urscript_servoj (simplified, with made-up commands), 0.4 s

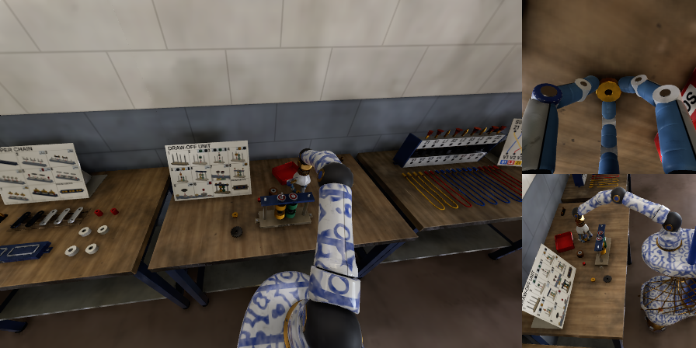R joints 20 64 17 60 -17 59 -2, 656 -119 877, 0 1 -100, 100 -1 0, 25, tips 0 -21 147, 17 11 147, -17 10 146. Torso joints 591. Base. Camera 23 144 1621, 73 -6 -68, -8 -100 0
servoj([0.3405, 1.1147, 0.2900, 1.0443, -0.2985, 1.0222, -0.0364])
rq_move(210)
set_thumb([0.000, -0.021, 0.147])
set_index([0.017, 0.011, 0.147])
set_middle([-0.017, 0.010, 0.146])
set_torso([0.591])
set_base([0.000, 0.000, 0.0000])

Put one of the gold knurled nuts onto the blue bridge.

servoj([0.3435, 1.0685, 0.2950, 1.0497, -0.2891, 1.0622, -0.0401])
rq_move(236)
set_thumb([0.000, -0.014, 0.144])
set_index([0.008, 0.004, 0.142])
set_middle([-0.010, 0.005, 0.143])
